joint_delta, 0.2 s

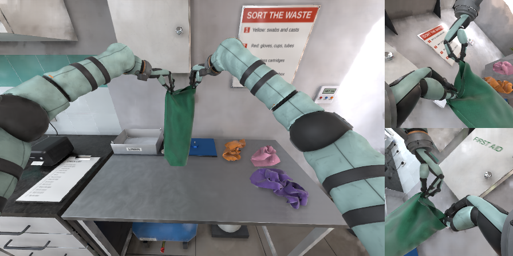R joints 101 29 -44 53 89 -69 30, 664 11 485, 35 25 -90, 75 51 43, 0, tips 13 41 102, 19 47 106, 4 41 103. L joints 107 49 -77 51 142 -56 -10, 669 110 468, 29 -31 -90, -63 65 -43, 0, tips 11 -36 105, 19 -42 105, 3 -47 104. Torso joints 334. Base. Head 2 27. Camera 112 3 600, 87 2 -50, 3 -100 0

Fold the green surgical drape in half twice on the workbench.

R495489500475490523473500t501509496i498488495m500500500 L487484508476495507479500t504479492i497515493m500504498 T496 B500500500
